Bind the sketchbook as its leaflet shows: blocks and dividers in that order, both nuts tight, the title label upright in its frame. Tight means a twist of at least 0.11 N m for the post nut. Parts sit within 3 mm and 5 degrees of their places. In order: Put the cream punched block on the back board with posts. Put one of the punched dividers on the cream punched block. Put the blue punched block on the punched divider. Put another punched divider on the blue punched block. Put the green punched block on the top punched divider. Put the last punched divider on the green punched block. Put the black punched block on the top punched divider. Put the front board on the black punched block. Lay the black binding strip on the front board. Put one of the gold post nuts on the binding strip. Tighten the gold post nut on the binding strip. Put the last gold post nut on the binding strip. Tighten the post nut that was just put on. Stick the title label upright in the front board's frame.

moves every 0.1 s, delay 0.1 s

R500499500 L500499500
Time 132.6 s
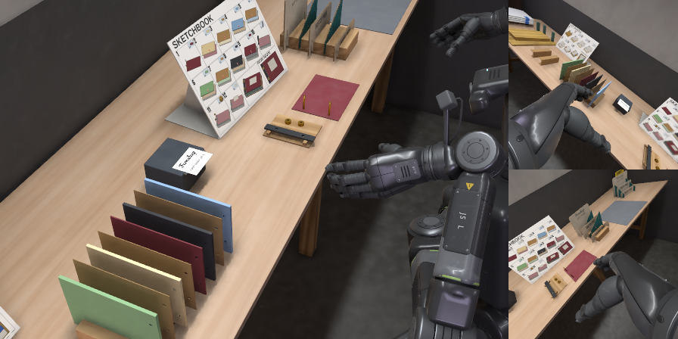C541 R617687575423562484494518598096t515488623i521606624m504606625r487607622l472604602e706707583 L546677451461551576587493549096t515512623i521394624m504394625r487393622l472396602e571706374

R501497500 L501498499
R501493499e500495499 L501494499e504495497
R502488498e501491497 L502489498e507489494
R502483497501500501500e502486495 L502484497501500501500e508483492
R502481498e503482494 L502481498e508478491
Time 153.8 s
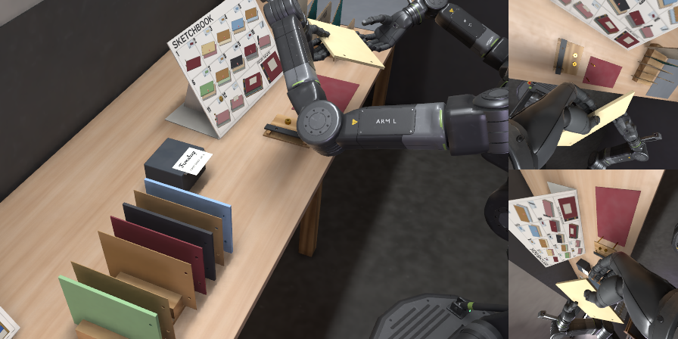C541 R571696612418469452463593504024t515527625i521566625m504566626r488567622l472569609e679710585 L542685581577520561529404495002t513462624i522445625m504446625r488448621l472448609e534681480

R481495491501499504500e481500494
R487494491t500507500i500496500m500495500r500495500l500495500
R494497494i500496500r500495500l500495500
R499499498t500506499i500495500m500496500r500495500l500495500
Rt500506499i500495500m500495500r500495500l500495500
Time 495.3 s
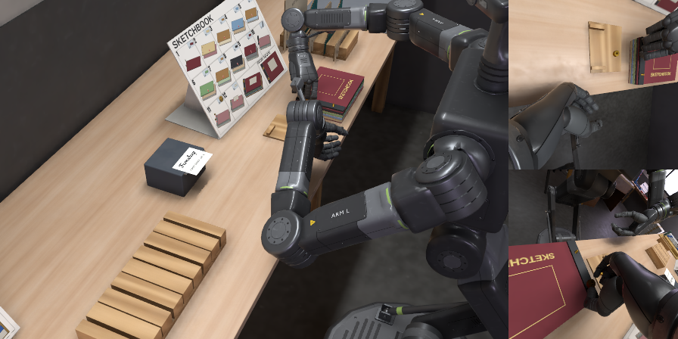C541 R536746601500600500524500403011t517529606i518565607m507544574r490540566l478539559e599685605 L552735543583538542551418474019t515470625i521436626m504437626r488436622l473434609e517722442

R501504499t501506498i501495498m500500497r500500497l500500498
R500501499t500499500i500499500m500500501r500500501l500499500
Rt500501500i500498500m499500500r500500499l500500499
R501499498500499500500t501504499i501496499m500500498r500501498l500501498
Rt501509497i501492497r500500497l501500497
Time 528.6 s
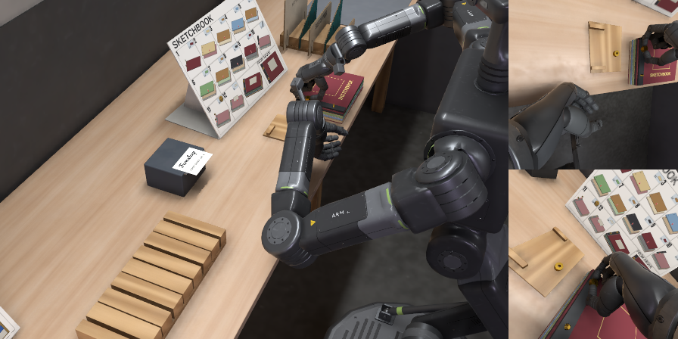C541 R537748601500600500402500522005t517533606i518561607m507545563r490543556l478542551e635678612 L552735543583538542551418474019t515470625i521436626m504437626r488436622l473434609e517722442

hold
hold
R500500499
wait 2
R501500499500515499500
R501500499500531499500
R501500499501541500500
R501500499501541500500t503508497
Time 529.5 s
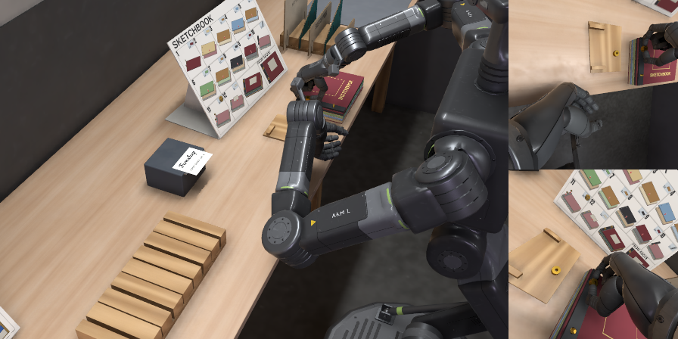C541 R537748601501600500409501541005t517533605i518561607m507545563r490543556l478542551e633679612 L552735543583538542551418474019t515470625i521436626m504437626r488436622l473434609e517722442

R501500498500529500500
R500500498500514500500e487500499
hold
hold
hold
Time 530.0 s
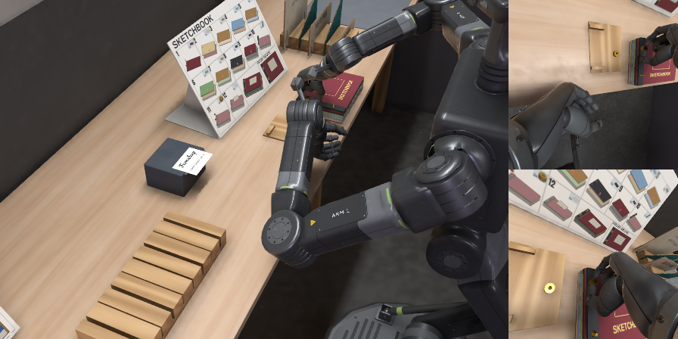C541 R537748601500600500434500575005t517533606i518561607m507545563r490543556l478542551e626681612 L552735543583538542551418474019t515470625i521436626m504437626r488436622l473434609e517722442

Rt501504498i501496498
R500499498500501500500t499500500i500499500
Rt500499500i500501500
Rt500498501i500502500
Rt501497501i500502500
Rt500496501i499503500
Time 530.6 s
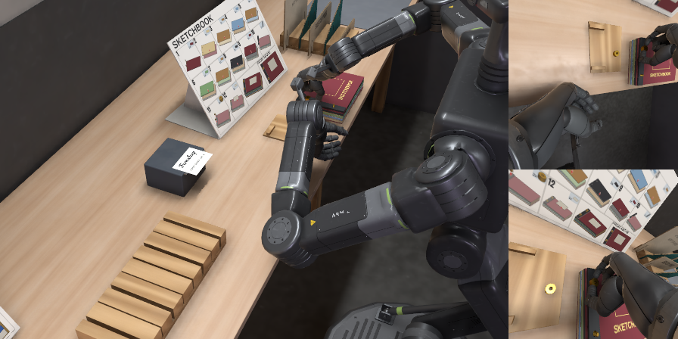C541 R537748601500600500434500576007t517532606i518563607m507545563r490543556l478542551e625681612 L552735543583538542551418474019t515470625i521436626m504437626r488436622l473434609e517722442

Rt500498499
Rt500498499m500499504r500498503l500500502
R500497499t500499500i500501501m500499506r500498506l501498505
R500493499m500500506r500498506l501497504
R500490499500487500500m500500506r500500502l501498504
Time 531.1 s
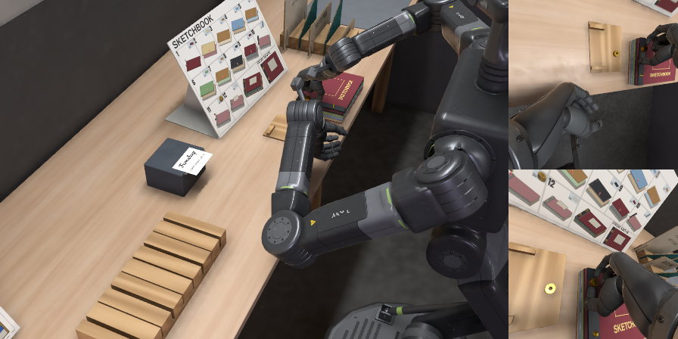C541 R537747601500600500434500575012t518528606i517566607m507544568r490541560l478540554e625681612 L552735543583538542551418474019t515470625i521436626m504437626r488436622l473434609e517722442

R500490499500466499500m500499505r500500502l500500503
R501492500500454500500r500500502e530487501
R501494500500455501500m500500502l500500502
R500497499500459501500r500500502
R499499498500463500500r500500502
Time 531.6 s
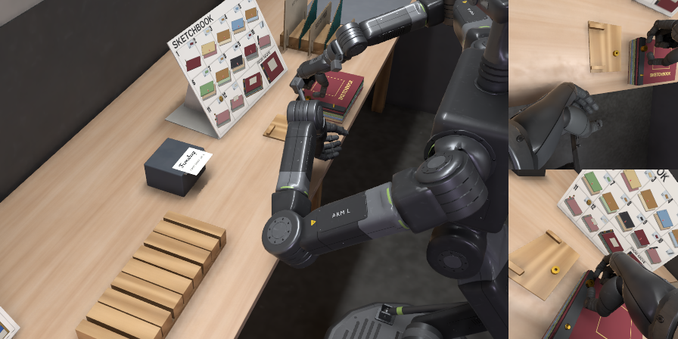C541 R537744601501600500403501523012t518528606i518566608m507544574r490540564l478539558e635677612 L553735543583538542551418474019t515470625i521436626m504437626r488436622l473434609e517722442

R498498499500465501500r500500502l501500501
R498498499500465501500
R499498499500465501500
R500499499500463500500
R500499498500457500500
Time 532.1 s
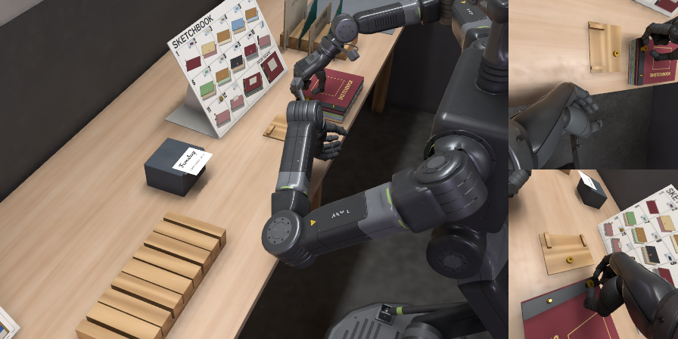C541 R537744601500600501408500462012t518528606i518566608m507544574r490540566l479539560e634677612 L552735543583538542551418474019t515470625i521436626m504437626r488436622l473434609e517722442

R500499497500450500500
R500499497500446500500
R500499497500445500500
R500498497500448500500e450503490
R500498498500462499500
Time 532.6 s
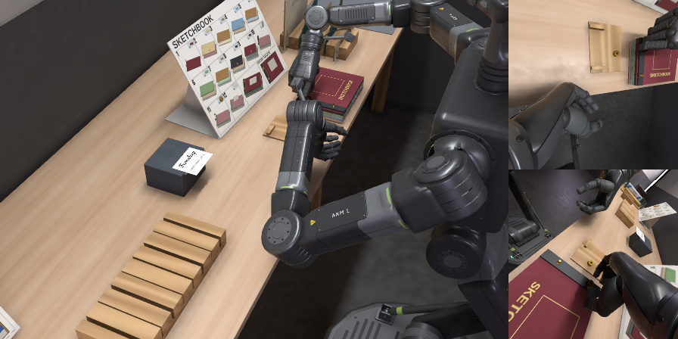C541 R536744601499600500474500403012t518528606i518566608m507544574r490540566l479539560e616683611 L552735543583538542551418474019t515470625i521436626m504437626r488436622l473434609e517722442

R501498499501480499500
R502499499501492499500
hold
hold
hold
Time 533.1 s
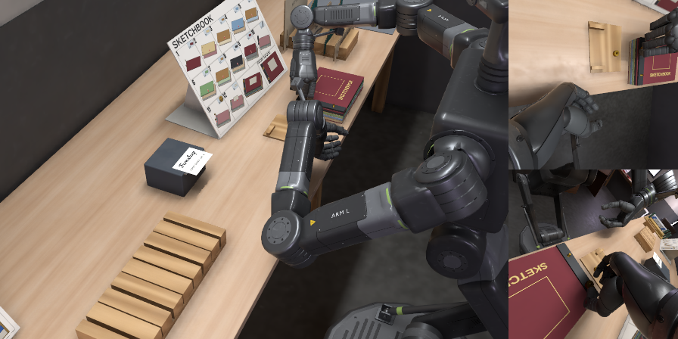C541 R536744601500600500502500400012t517528606i518566608m507544574r490540566l479539560e605683608 L553735543583538542551418474019t515470625i521436626m504437626r488436622l473434609e517722442

R500503499500500500500
R500506499t500501500
R501508499t500503499i500497499m500500499r500500499l500500499
R501507499t500502500i500498500m499500500r500500501l500499500
R501504499t500504500i500495500r500500501
R500501498i501496500
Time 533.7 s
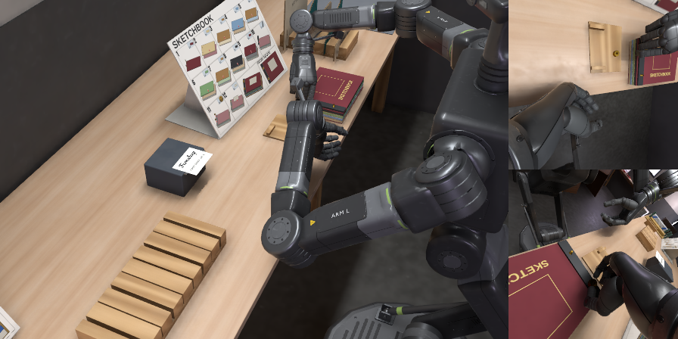C541 R536748601500600500502500400009t518530606i518564607m506544573r490540566l479539559e605684608 L552735543583538542551418474019t515470625i521436626m504437626r488436622l473434609e517722442

Rt500503500i501495500m500500501
Rt500497500i501495500r500500499l500501500
Rt500499500i500499500
Rt501507497i501494497m500500498r500500498l500501499
Rt501515493i502489493m500500497r500500497l501500497
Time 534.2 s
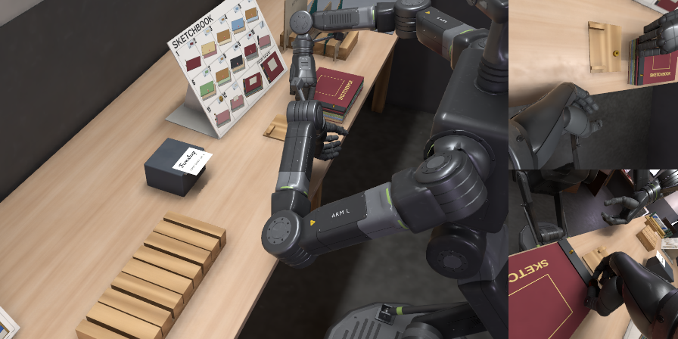C541 R536748600500600500502500400007t518530607i519559608m506544574r490540566l479539560e605684608 L552735543583538542551418474019t515470625i521436626m504437626r488436622l473434609e517722442

R501499500500502500500t502518491i503486491m500500497r500500497l501500497
R501499499500515500500m500500497r500500497
R500499499500528500500t502518490i503484490m500500497r500500497l501500498
R500499499500535500500m500500497r500500497l500500498e534495508
R500499500500537500500m500500497r500500497l500500498
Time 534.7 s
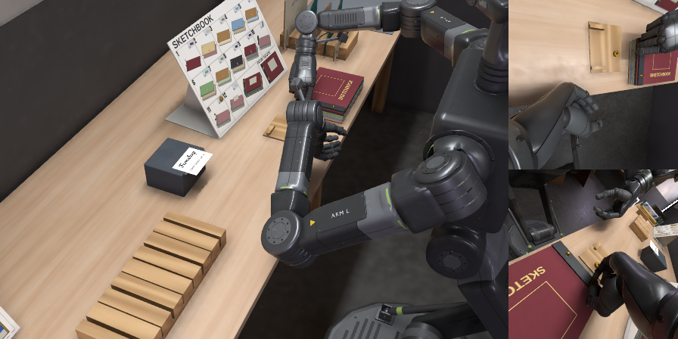C541 R536748601500600500481500402004t516532606i518559608m506544570r490540562l479539556e610685609 L552735543583538542551418474019t515470625i521436626m504437626r488436622l473434609e517722442

R501499500500536500500m500500497r500501497l500500498
R501499499500533500500
R501499499500522500500t506518490i501483490m500500497r500501498l500501498
R501499499501510500500
R500499499501503500500
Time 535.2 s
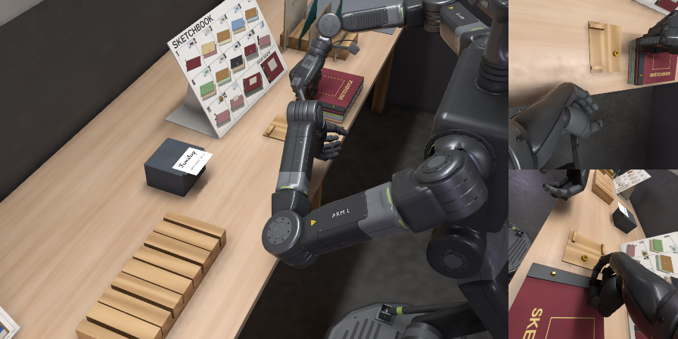C541 R536748601500600499431500427004t514533607i520559608m506544565r490541558l479540553e625682612 L553735543583538542551418474019t515470625i521436626m504437626r488436622l473434609e517722442

Rm500501498r499501499l500501499
hold
hold
Rt504510495i502491495
Rt499500500i500499500m500499501r501500500
Rt500499500i500501500
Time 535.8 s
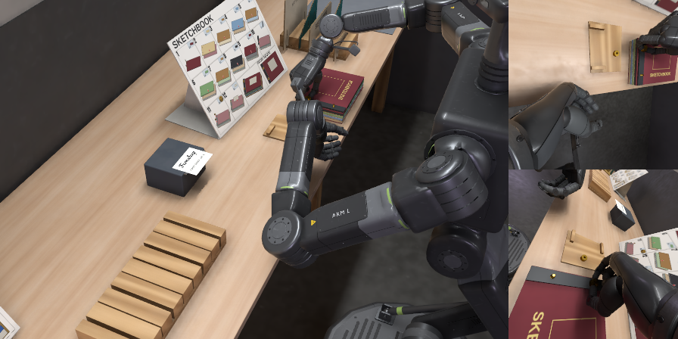C541 R536748601500600500430500429005t515533607i518559608m506545562r490542557l478541552e625682612 L552735543583538542551418474019t515470625i521436626m504437626r488436622l473434609e517722442

Rt499498500i499502500
Rt500497500i500503500
Rt500497500i500503500
Rt500496500i499504500
Rt500499500i499504500m500500501r499499501l500499501
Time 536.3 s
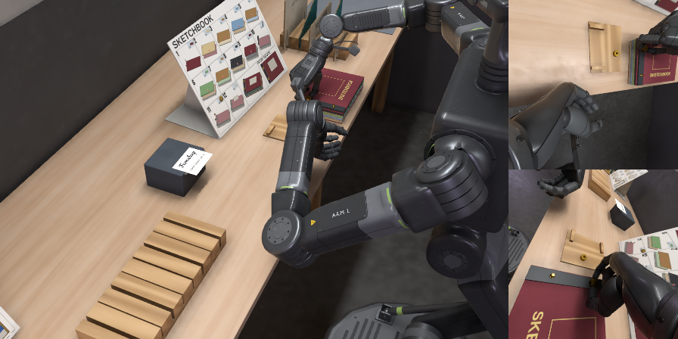C541 R536748601500600500429500429008t515530607i518562608m506544563r491542557l478541551e625682612 L552735543583538542551418474019t515470625i521436626m504437626r488436622l473434609e517722442

Rt502500500i500502500m500500505r499500503l500500503
Rm500500506r500499504l500499504
R501498499500488500500m500500506r500499507l500499502
R501498499500467500500m500500506l501498503e472503497
R500499498500451500500t501501500i500499500m500500505r500500505l501499505
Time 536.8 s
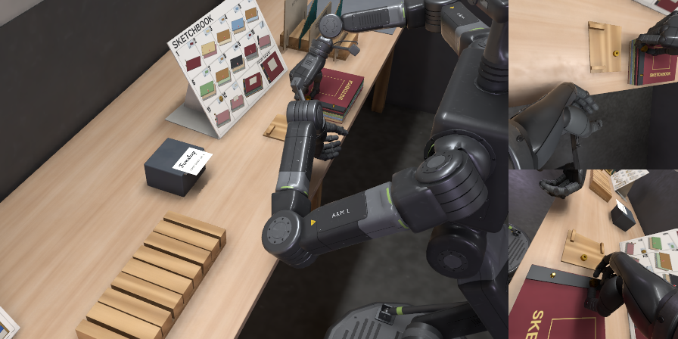C541 R537748601500600500434500425012t516528607i518566608m506544569r490540561l478540555e624682612 L553735543583538542551418474019t515470625i521436626m504437626r488436622l473434609e517722442

R499499498500445500500r500500502
R500499497500456500500t501505500i500495500l500500502
R500498498500477500500i500495500
R501498498t500500499i500499499
Rt499507495i501492495m500500499r500500499l500500499
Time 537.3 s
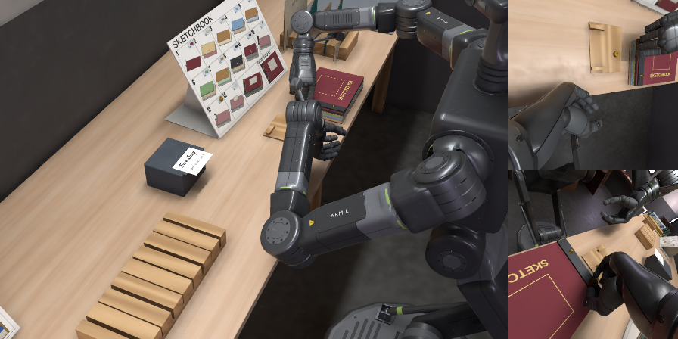C541 R536748601499600500501500400011t518529608i517565609m506544574r490540566l479539560e605685608 L552735543583538542551418474019t515470625i521436626m504437626r488436622l473434609e517722442

Rt500514492i503486491m500500497r500500497l501500497
R501499499t501520490i504482489
R501499499500508499500i504482490m500500497r500500497l501501497e506496502
R501499499500522500500m500500497r500500497l501501497
R501499499500532500500m500500497r500500497
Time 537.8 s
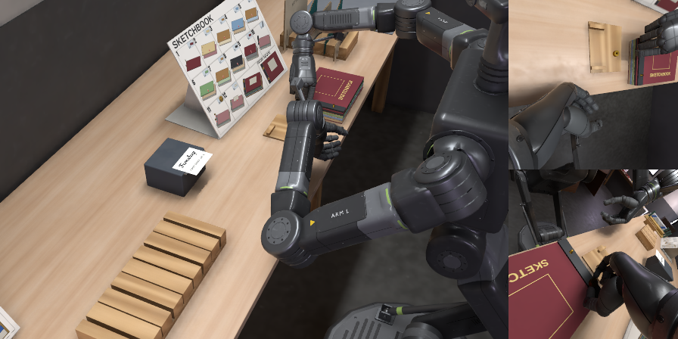C541 R536748601500600500497500400011t518528607i517564608m506544571r490540563l479539556e606684608 L552735543583538542551418474019t515470625i521436626m504437626r488436622l473434609e517722442

R501498499500536500500m500500497r500500497l500500498
R501498500500537500500
R500498500500535501500m500500497r500501497l500500498e532493505
R500498499500528501500t504516492i502486493m500500497l500501498
R500498499500515500500m500500497
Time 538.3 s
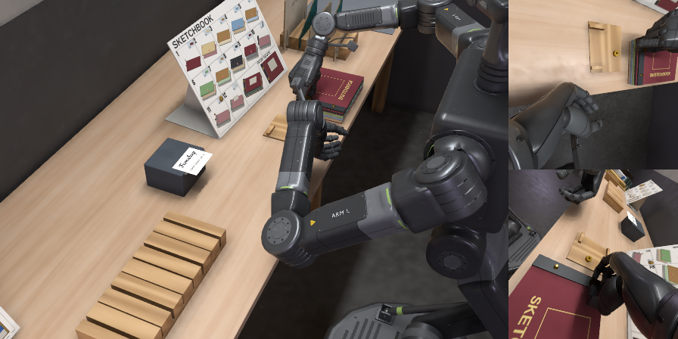C541 R536748601500600500440500420004t515533606i519560606m506544567r490540559l479540553e622683612 L552735543583538542551418474019t515470625i521436626m504437626r488436622l473434609e517722442

R500498499500506500500m500501498r499501499
Rm500501498l500501499
hold
Ri503486491r500502499
hold
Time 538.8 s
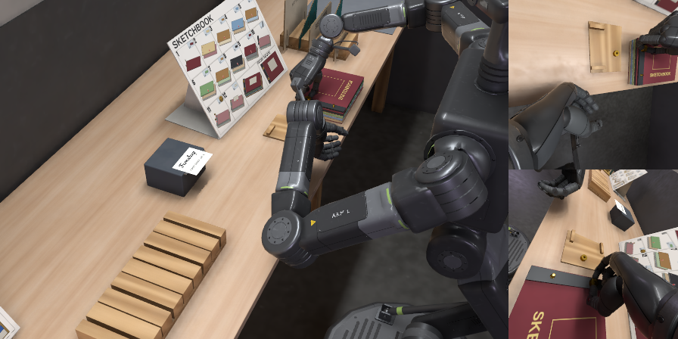C541 R536748601500600499430499429004t515533606i519560607m506545563r490541557l478541551e625682612 L552735543583538542551418474019t515470625i521436626m504437626r488436622l473434609e517722442

Rt503509496i502492496r500501500
Rt500501500i501500500r500499500
Rt500499500i500501500
Rt500498500i500502500r500499500
Rt500497500i499502500
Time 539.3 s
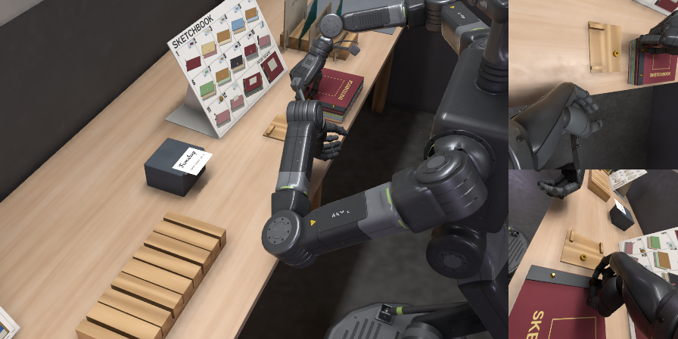C541 R536748601500600499429500429006t515532607i518561608m506545563r490542556l478542551e625682612 L552735543583538542551418474019t515470625i521436626m504437626r488436622l473434609e517722442

R501499498t500497500i500503500
Rt500497500
R501499499t502499500i500502500m500499505r500498503l501498502
R500499499501488500500m500499506r500499506l500498505
R500498499501467500500t502500500i499501500m500500506l500499504
R499498498500451500500t501501500i499500500m500500506r500500503l500499503
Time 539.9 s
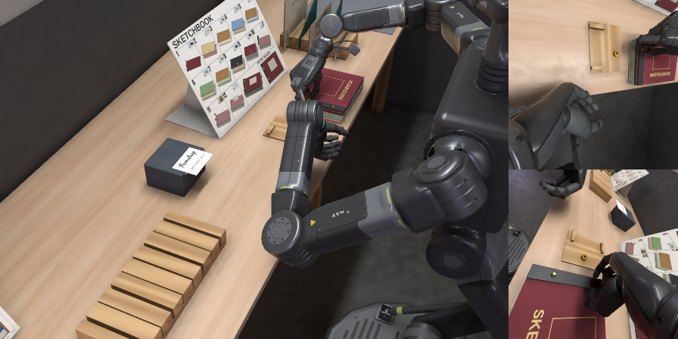C541 R537748601500600500434500425011t516529607i518565608m506544567r490540559l479540553e624682612 L553735543583538542551418474019t515470625i521436626m504437626r488436622l473434609e517722442

R499499497500445500500m500500505r500500502l500500502e446504489
R499499497500456500500t501505500i501495500m500500504r500500504l501500504
R500497498500478499500t501503500
R501498498t500501499i500499500
Rt499509495i501493495m500500499r500500499l500500499
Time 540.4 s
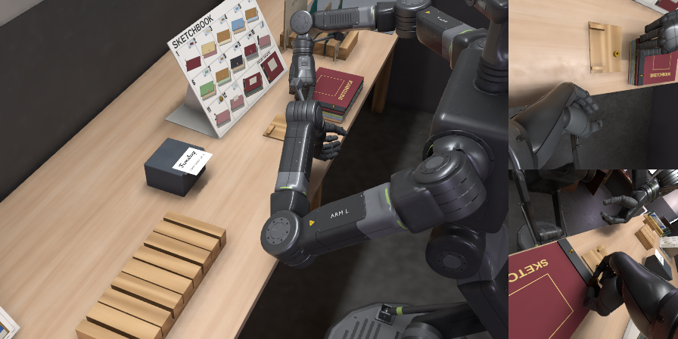C541 R536748601500600500501500400011t519528608i518564609m506544574r490540565l479539559e605684608 L552735543583538542551418474019t515470625i521436626m504437626r488436622l473434609e517722442

Rt500516492i503487492m500500497r500500497l500500497
Rt501520490i504483490
R501498498500506500500m500500497r500500497l501500497
R501498499500518500500i502482489m500500497r500500497
R501499500500528501500m500500497l501501498
